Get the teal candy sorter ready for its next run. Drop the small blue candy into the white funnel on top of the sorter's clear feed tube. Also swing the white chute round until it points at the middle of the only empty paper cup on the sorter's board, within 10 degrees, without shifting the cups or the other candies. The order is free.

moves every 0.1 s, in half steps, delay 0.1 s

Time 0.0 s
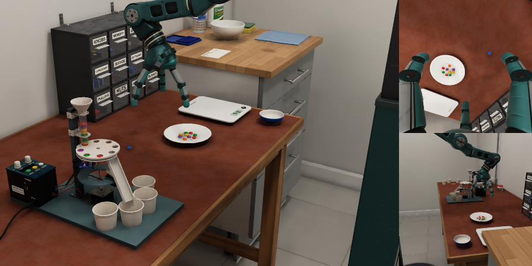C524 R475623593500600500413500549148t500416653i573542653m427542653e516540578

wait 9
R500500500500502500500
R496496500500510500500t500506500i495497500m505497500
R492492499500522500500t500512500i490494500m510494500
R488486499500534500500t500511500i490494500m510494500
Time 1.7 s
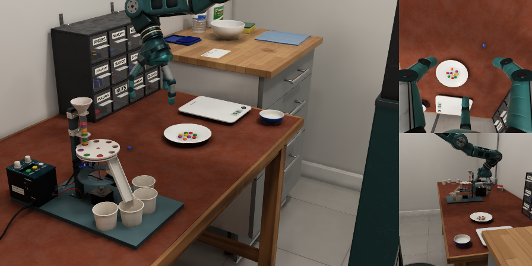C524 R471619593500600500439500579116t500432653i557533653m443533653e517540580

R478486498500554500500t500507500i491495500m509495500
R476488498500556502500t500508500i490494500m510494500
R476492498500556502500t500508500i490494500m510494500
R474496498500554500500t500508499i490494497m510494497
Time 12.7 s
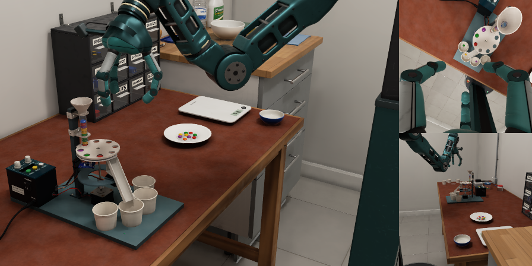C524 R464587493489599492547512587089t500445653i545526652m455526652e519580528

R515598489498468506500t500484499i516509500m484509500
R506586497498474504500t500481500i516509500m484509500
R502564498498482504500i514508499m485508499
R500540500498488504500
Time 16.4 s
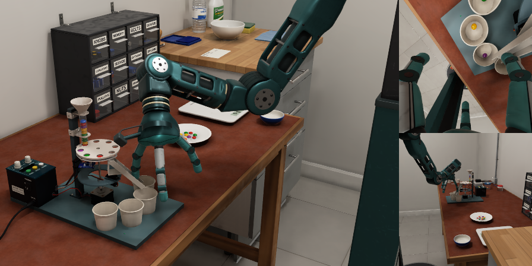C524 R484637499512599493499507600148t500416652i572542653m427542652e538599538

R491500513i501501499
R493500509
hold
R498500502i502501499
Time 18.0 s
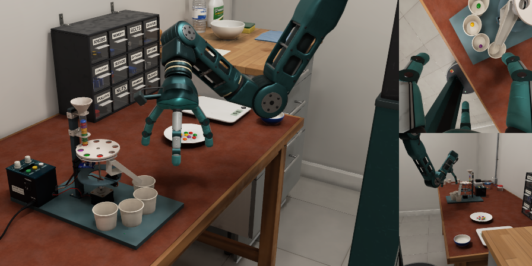C524 R491617504497599486498514599148t500416652i573542652m427542652e544603541

R513476491496498506500
hold
R500500500500500500500
hold
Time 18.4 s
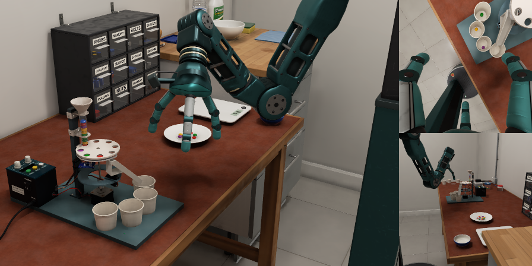C524 R495611502490598482496517598148t500416652i573542652m427542652e546603541

hold
hold
hold
hold
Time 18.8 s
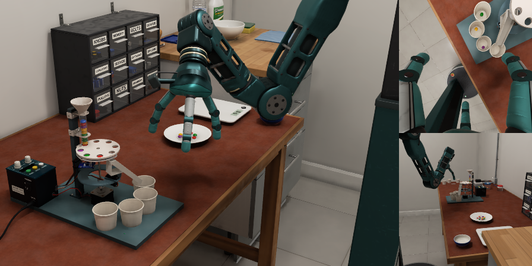C524 R495611502490598483496517598148t500416652i573542652m427542652e546603541

hold
hold
hold
hold
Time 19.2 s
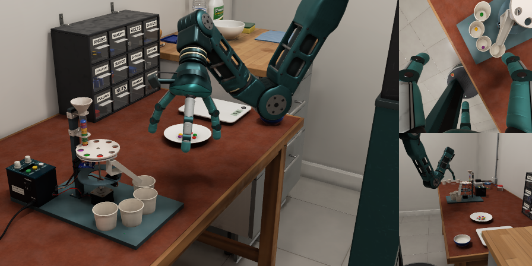C524 R495611502490598483496517598148t500416652i573542652m427542652e546603541

done
